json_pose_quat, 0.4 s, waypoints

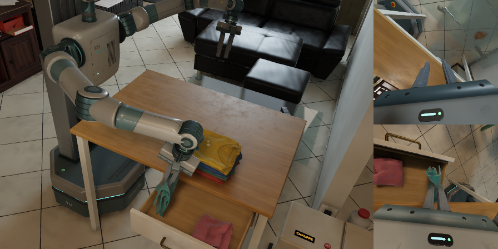R 710 -424 821, -25 -1 -97, -97 -4 25, 10. L 564 425 922, 0 -34 -94, 64 72 -26, 39. Base. Camera 1074 -1150 1728, -31 72 -62, 89 45 7
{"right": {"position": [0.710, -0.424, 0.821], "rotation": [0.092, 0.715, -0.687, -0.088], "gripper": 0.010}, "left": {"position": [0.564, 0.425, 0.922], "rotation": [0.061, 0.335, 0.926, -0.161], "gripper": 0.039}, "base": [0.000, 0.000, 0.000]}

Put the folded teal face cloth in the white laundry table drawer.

{"right": {"position": [0.709, -0.425, 0.807], "rotation": [0.097, 0.714, -0.688, -0.089], "gripper": 0.005}, "left": {"position": [0.563, 0.425, 0.923]}}
